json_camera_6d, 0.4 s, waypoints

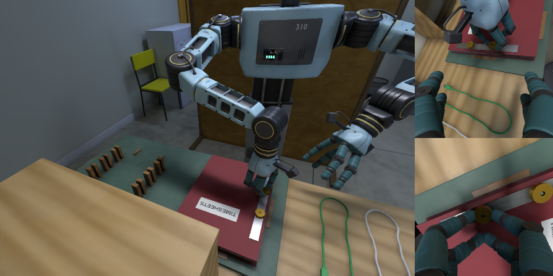R 157 146 592, 4 82 57, -71 43 -56, 18, tips 18 -18 130, 19 17 130, -19 6 126, -19 -5 126. L 299 82 522, -61 75 26, 14 -23 96, 112, tips 18 66 131, 19 -66 131, -19 -67 131, -19 66 131. Base. Camera 519, -5 -82 -57
{"right": {"position": [0.157, 0.146, 0.592], "rotation": [0.705, 0.382, -0.597, -0.708, 0.431, -0.560], "gripper": 0.018, "thumb": [0.018, -0.018, 0.130], "index": [0.019, 0.017, 0.130], "middle": [-0.019, 0.006, 0.126], "ring": [-0.019, -0.005, 0.126]}, "left": {"position": [0.299, 0.082, 0.522], "rotation": [-0.780, -0.624, -0.035, 0.138, -0.227, 0.964], "gripper": 0.112, "thumb": [0.018, 0.066, 0.131], "index": [0.019, -0.066, 0.131], "middle": [-0.019, -0.067, 0.131], "ring": [-0.019, 0.066, 0.131]}, "base": [0.000, 0.000, 0.000]}

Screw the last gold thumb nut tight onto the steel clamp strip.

{"right": {"position": [0.176, 0.143, 0.595], "rotation": [-0.291, 0.557, -0.778, -0.956, -0.132, 0.263], "gripper": 0.003, "thumb": [0.019, 0.004, 0.121], "index": [0.019, -0.014, 0.114], "middle": [-0.019, -0.011, 0.117], "ring": [-0.019, 0.012, 0.117]}, "left": {"position": [0.299, 0.082, 0.521], "rotation": [-0.781, -0.624, -0.034, 0.138, -0.226, 0.964], "gripper": 0.112, "thumb": [0.018, 0.066, 0.131], "index": [0.019, -0.066, 0.131], "middle": [-0.019, -0.067, 0.131], "ring": [-0.019, 0.066, 0.131]}, "base": [0.000, 0.000, 0.000]}
